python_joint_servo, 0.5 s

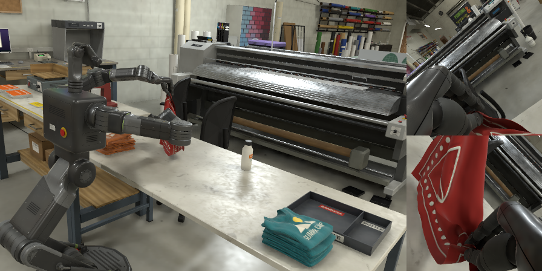R joints 86 66 -89 126 47 -52 54, 474 -198 137, 21 8 -97, 91 35 22, 0, tips 13 37 125, 19 51 126, 3 52 126, -13 47 122, -28 49 109. L joints 106 19 -84 91 44 -72 69, 615 -12 344, 45 -7 -89, -88 14 -46, 0, tips 12 -39 124, 21 -49 125, 3 -51 126, -13 -47 122, -28 -49 109. Torso joints 279. Base. Camera -858 -1490 778, 73 60 -31, 65 -76 6
right.servo_j([1.505, 1.155, -1.556, 2.201, 0.812, -0.900, 0.938])
right.gripper.move(0.000)
right.move_thumb(0.013, 0.037, 0.125)
right.move_index(0.019, 0.051, 0.126)
right.move_middle(0.003, 0.052, 0.126)
right.move_ring(-0.013, 0.047, 0.122)
right.move_little(-0.028, 0.049, 0.109)
left.servo_j([1.857, 0.336, -1.471, 1.583, 0.775, -1.249, 1.204])
left.gripper.move(0.000)
left.move_thumb(0.012, -0.039, 0.124)
left.move_index(0.021, -0.049, 0.125)
left.move_middle(0.003, -0.051, 0.126)
left.move_ring(-0.013, -0.047, 0.122)
left.move_little(-0.028, -0.049, 0.109)
torso.move(0.279)
base.move(0.000, 0.000, 0.000)

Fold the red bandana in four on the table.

right.gripper.move(0.044)
right.move_thumb(0.015, 0.017, 0.124)
right.move_index(0.021, 0.077, 0.125)
right.move_middle(0.004, 0.076, 0.126)
right.move_ring(-0.013, 0.075, 0.121)
right.move_little(-0.029, 0.075, 0.110)
left.move_thumb(0.018, -0.068, 0.111)
left.move_index(0.019, -0.033, 0.118)
left.move_middle(0.005, -0.041, 0.121)
